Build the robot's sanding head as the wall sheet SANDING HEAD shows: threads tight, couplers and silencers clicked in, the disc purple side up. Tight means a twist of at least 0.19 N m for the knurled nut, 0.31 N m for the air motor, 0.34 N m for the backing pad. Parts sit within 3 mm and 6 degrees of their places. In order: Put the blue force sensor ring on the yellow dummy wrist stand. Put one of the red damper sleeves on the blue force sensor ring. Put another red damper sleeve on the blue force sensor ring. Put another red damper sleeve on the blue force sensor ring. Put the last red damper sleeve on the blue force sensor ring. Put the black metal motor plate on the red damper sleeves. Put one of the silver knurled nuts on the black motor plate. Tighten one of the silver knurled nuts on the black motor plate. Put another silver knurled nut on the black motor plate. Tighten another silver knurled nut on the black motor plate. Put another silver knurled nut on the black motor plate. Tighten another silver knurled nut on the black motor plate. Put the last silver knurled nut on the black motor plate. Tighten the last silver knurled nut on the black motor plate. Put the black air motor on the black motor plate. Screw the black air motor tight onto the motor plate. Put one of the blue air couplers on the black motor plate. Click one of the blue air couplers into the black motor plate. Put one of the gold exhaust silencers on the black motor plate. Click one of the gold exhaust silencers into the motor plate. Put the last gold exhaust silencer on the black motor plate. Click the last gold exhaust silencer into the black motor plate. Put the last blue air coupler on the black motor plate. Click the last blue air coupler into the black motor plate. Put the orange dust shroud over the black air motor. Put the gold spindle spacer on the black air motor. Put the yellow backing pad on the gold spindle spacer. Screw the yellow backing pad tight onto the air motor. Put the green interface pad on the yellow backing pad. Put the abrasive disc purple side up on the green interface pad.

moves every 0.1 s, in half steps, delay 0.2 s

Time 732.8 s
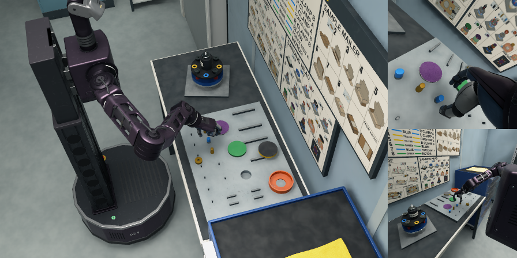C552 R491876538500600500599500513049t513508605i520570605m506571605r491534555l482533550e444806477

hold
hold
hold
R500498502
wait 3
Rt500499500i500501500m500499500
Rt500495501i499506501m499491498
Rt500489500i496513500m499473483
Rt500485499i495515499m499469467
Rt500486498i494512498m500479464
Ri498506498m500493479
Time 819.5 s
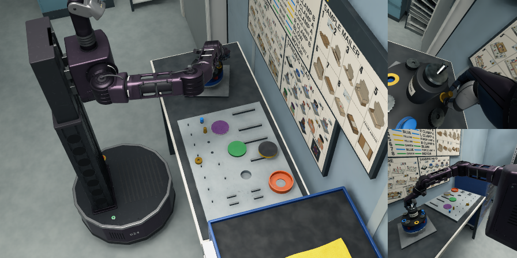C552 R506865629500600503539497592007t513526604i513554605m505537563r492534555l482533550e479805544

Rt500499500i501495500
Rt500502500i500498500
Rt500505499i500497499m500500499r500500499
Rm500500498r500500498l501500499
Rt501506499i501496499m500500497l501500498
Rr500501498
Rm500500498
hold
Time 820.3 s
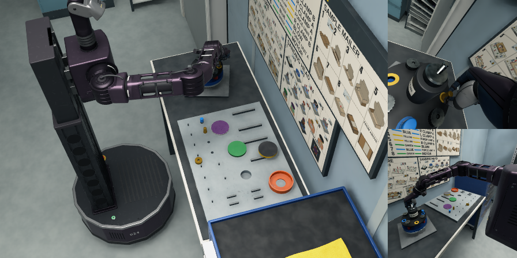C552 R506865629500600503539497592004t513527605i514550606m505537560r492534553l482533548e479805544

hold
hold
hold
R498498502
hold
hold
R498498502
hold
R498496502
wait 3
Rt500503499i500498499
Rt500501500i500501500
Rt500498500i500502500
Rt500496500i500504500
Rt500490499i499509500m500500501r500500501l500500501
Rt500493499m500500502
Rr500500502l500500502
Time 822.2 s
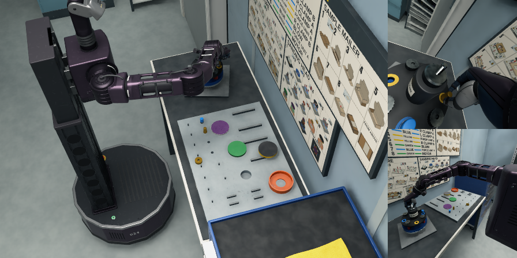C552 R506864629500600503539497592009t513524605i514553606m505537559r492534553l482533548e479805544

Rm500500502
Rt500501500
hold
Rm500500501r500499501
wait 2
R498490500
R500480498
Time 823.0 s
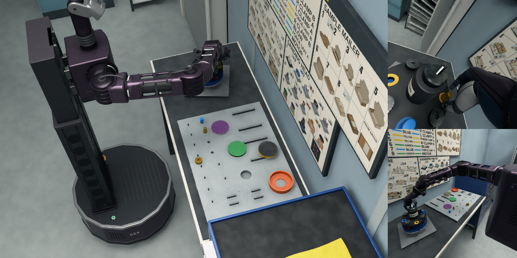C552 R506865629500600503539497592017t513519604i513560606m506537562r492533556l482533550e479805544

R503464492
R503454482
R504460456496502496500
R502478428495506494500e495468437
R501490410495508494500
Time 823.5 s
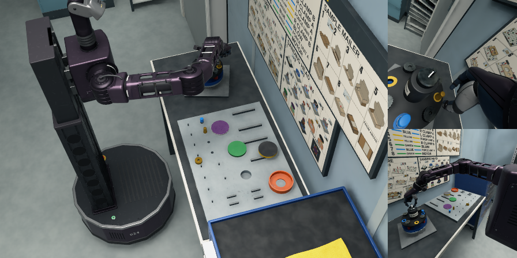C552 R507857624501600503540497592017t513519604i513560606m506537562r492533556l482533550e478801539

R502494406495508494500
R502498406492506495500
R498500407493506493500
R485506409493506491500
R473512412491504489500t500499500
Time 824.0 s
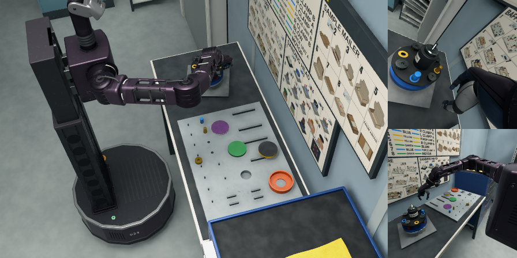C552 R508855600507600498546499589017t513519604i513560606m506537562r492533556l482533550e475796518

R463518415491504487500
R455522418491504487500
R453524418491504487500
R453524418491502487500
R453524418491502487500
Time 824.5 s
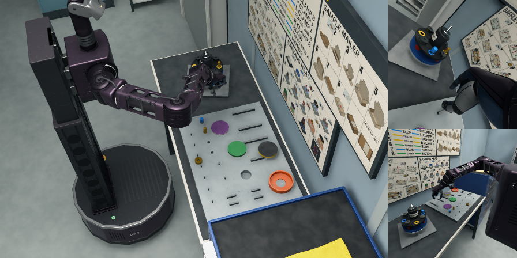C552 R500859580517598491549500587018t513518604i513560606m506537562r492533556l482533550e468798502

R452526420491502487500
R456532426491502487500
R465538437493502489500
R478550454497502494500
R490558471
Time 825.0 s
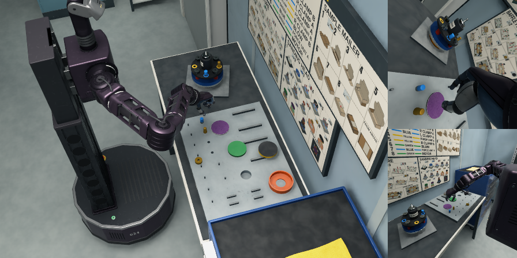C552 R489867558529594483551500586018t513518604i513560606m506537562r492533556l482533550e451806482

R499556484
R501546490e502510502
R498530494
R498516498
R498508500
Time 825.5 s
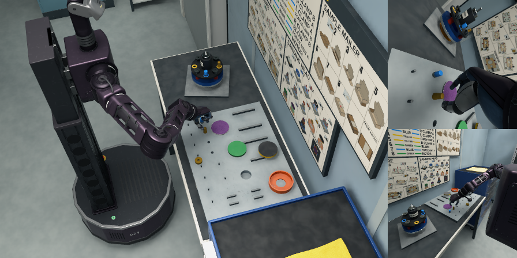C552 R488880553529594483551500586018t513518604i513560606m506537562r492533556l482533550e449810481

hold
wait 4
R502500502
hold
hold
hold
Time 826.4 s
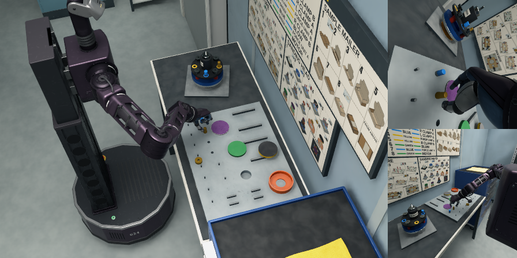C552 R488881553529594483551500586018t513518604i513560606m506537562r492533556l482533550e449810481

hold
R498500502
R498504502
R498508502t500501500
R498510502
R498510502i500498499
R498508502t500501500
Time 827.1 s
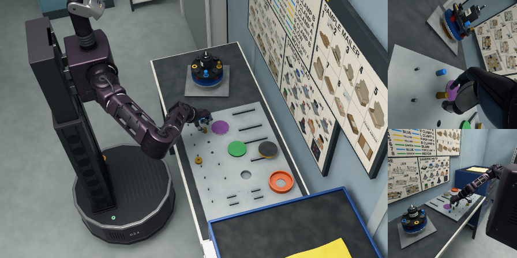C552 R488882553529594483551500586017t513519604i513560606m506537562r492533556l482533550e450811481

R500508502t500501500i500497500
R500508502t500503500i500496500m500500499r500501498l500500499
R498506502t500501500i499500500m499500500r500500499l500499500
Ri500501500l500500501
R500502502i500502500m500500501r500500501l500500501
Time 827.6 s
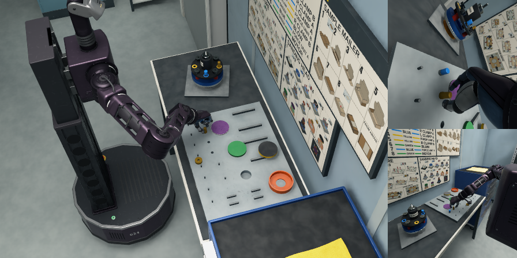C552 R488884553529594483551500586013t513521604i513556605m505537562r492534555l482533549e450812482

hold
R500500502
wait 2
Rt500505500i500495500
hold
Rt500505500i500495500
Rt500504500i500495500
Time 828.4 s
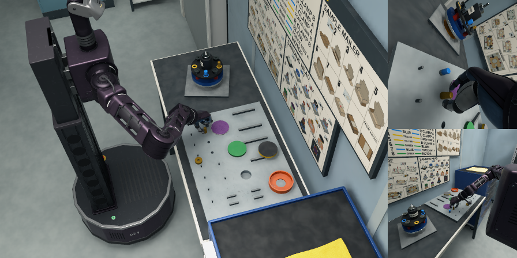C552 R488885553529594483551500586011t513523605i513556605m505537563r492534556l482533550e450812482

Rt500504500i501495500
Rt500504500i501495500
Rt500502499i500497499
Rt500507498i500493498m500500498r500500498l500500498
Rt500508497i501493497m500500497l501500498
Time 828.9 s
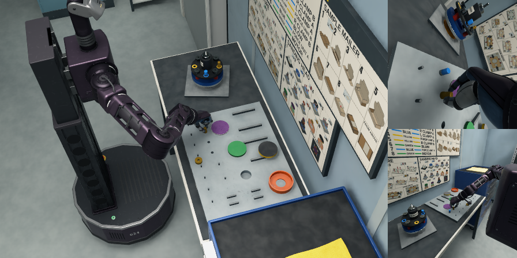C552 R488885553529594483551500586004t513527605i513551606m505537563r492534556l482533550e450812482

Rt500509498i501492498r500500497
Rt501508498m500500497l501500498
Rr500500498
Ri501492497m500500497r500500498l500500498
hold
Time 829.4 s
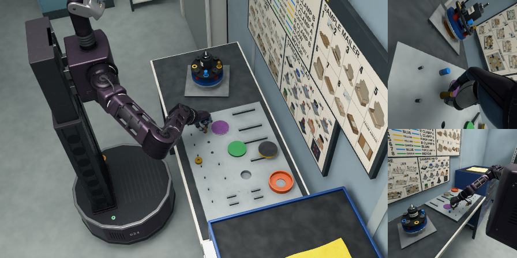C552 R488885553529594483551500586003t513528605i513550606m505537559r492534552l483533548e450812482

Rm500500497r500500498l500500498
R498496500
R498494500
R498492502
R500490502m500500499r500501499l500501499
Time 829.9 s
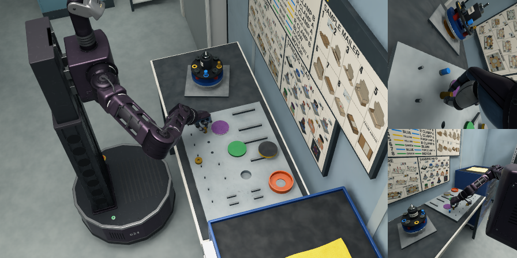C552 R488884553529594483551500586003t513528605i513550605m506537555r492534550l482533545e450812482

R500486502
R500486500
R500486500
R498488502r499501499l500501500
R498490502
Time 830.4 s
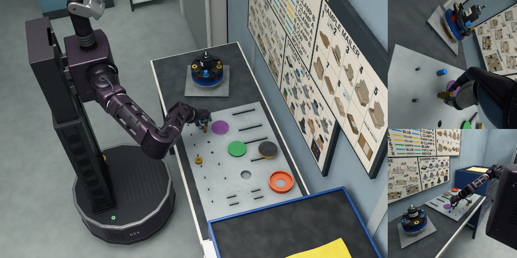C552 R488881553529594483551500586003t513528605i513550605m506537554r492534549l482534544e449811481

R500492502
R500494502
R500494502
hold
hold
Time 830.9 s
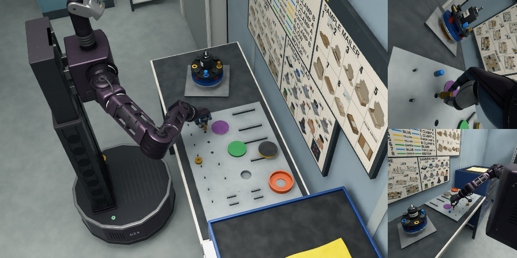C552 R488879553529594483551500586003t513528605i513550605m506537554r491535548l482535544e449810480

R498500502
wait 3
R498494504
R497486508
R495472514
R495460518
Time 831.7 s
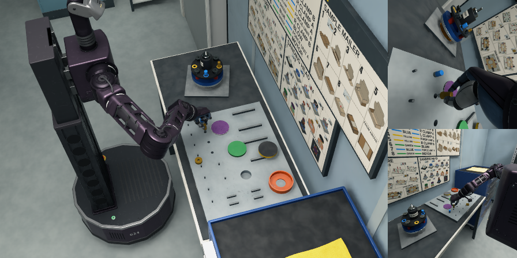C552 R487878553529594483551500586003t513528605i513550605m506537554r491535548l482535544e449810481

R494450526
R491448533
R488458543498496500500
R486468553498490500500
R483476559500488500500
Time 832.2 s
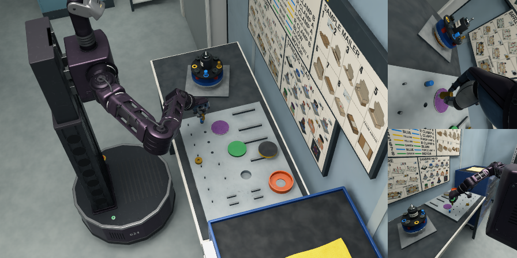C552 R486868559529594483551500586003t513528605i513550605m506537554r491535548l482535544e451807482

R485480563500488500500
R485482563500488500500
R485482565500488500500
R483482565500488500500
R483482565500488500500
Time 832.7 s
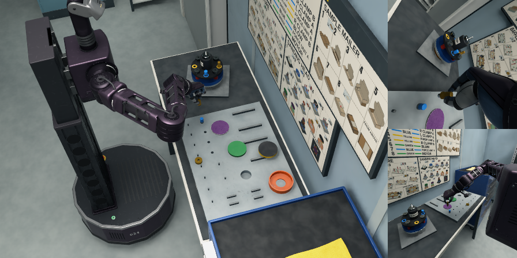C552 R482862576531594486541500591003t513528605i513550605m506537554r491535548l482535544e463803495

R483482563502488500500e529482557
R483482565502488500500
R483482565500488500500t502508498i501493498
R485484565500488500500
R487488565502484500500
